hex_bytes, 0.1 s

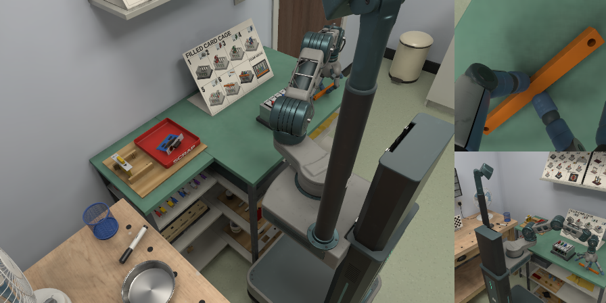R 383 957 1272, 0 100 0, -67 0 75, 11, tips 0 -14 157, 118 0 144, 0 16 157, -118 0 144. Base. Camera 1819, -6 72 69, 100 8 0

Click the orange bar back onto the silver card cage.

7FF8007AB800800800FFF8008008007E9800814800800800817800814800800800
